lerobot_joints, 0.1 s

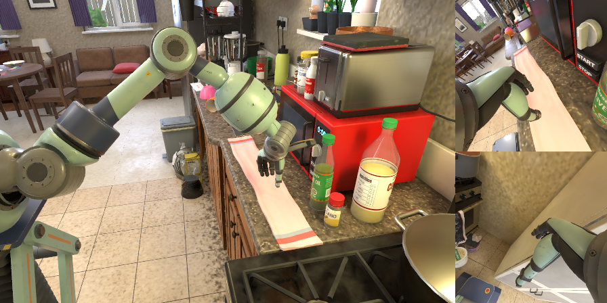R joints 135 19 -75 121 -75 101 -76, 315 5 362, 0 0 -100, 100 0 0, 96, tips 15 -12 123, 21 106 124, 4 106 125, -13 107 122. L joints 33 135 -101 91 104 -63 136, -118 755 81, -1 7 -100, 100 4 0, 47, tips 15 -16 125, 21 -78 125, 4 -78 125, -12 -79 122. Torso joints 410. Camera 588 499 585, -87 14 -48, 18 98 -3
{"right_j1.pos": 135.3, "right_j2.pos": 19.4, "right_j3.pos": -74.9, "right_j4.pos": 120.9, "right_j5.pos": -74.6, "right_j6.pos": 101.3, "right_j7.pos": -76.0, "right_grip.pos": 100, "right_thumb_x.pos": 14.9, "right_thumb_y.pos": -12.0, "right_thumb_z.pos": 123.1, "right_index_x.pos": 21.1, "right_index_y.pos": 105.6, "right_index_z.pos": 124.2, "right_middle_x.pos": 3.9, "right_middle_y.pos": 106.3, "right_middle_z.pos": 125.3, "right_ring_x.pos": -12.6, "right_ring_y.pos": 106.7, "right_ring_z.pos": 121.6, "left_j1.pos": 32.5, "left_j2.pos": 135.3, "left_j3.pos": -101.0, "left_j4.pos": 91.1, "left_j5.pos": 104.4, "left_j6.pos": -63.1, "left_j7.pos": 135.9, "left_grip.pos": 49, "left_thumb_x.pos": 15.0, "left_thumb_y.pos": -15.8, "left_thumb_z.pos": 124.6, "left_index_x.pos": 20.9, "left_index_y.pos": -78.1, "left_index_z.pos": 125.3, "left_middle_x.pos": 3.9, "left_middle_y.pos": -78.2, "left_middle_z.pos": 125.2, "left_ring_x.pos": -12.4, "left_ring_y.pos": -78.6, "left_ring_z.pos": 121.5, "t1.pos": 410.4}

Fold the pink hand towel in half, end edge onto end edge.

{"right_j1.pos": 135.3, "right_j2.pos": 19.3, "right_j3.pos": -75.0, "right_j4.pos": 120.9, "right_j5.pos": -74.6, "right_j6.pos": 101.3, "right_j7.pos": -76.0, "right_grip.pos": 100, "right_thumb_x.pos": 14.9, "right_thumb_y.pos": -12.0, "right_thumb_z.pos": 123.1, "right_index_x.pos": 21.1, "right_index_y.pos": 105.6, "right_index_z.pos": 124.3, "right_middle_x.pos": 3.9, "right_middle_y.pos": 106.3, "right_middle_z.pos": 125.3, "right_ring_x.pos": -12.6, "right_ring_y.pos": 106.7, "right_ring_z.pos": 121.6, "left_j1.pos": 36.0, "left_j2.pos": 136.9, "left_j3.pos": -108.4, "left_j4.pos": 89.5, "left_j5.pos": 102.9, "left_j6.pos": -58.4, "left_j7.pos": 132.4, "left_grip.pos": 52, "left_thumb_x.pos": 15.1, "left_thumb_y.pos": -14.1, "left_thumb_z.pos": 124.6, "left_index_x.pos": 20.9, "left_index_y.pos": -79.0, "left_index_z.pos": 125.3, "left_middle_x.pos": 3.9, "left_middle_y.pos": -79.3, "left_middle_z.pos": 125.2, "left_ring_x.pos": -12.3, "left_ring_y.pos": -78.8, "left_ring_z.pos": 121.5, "t1.pos": 410.4}
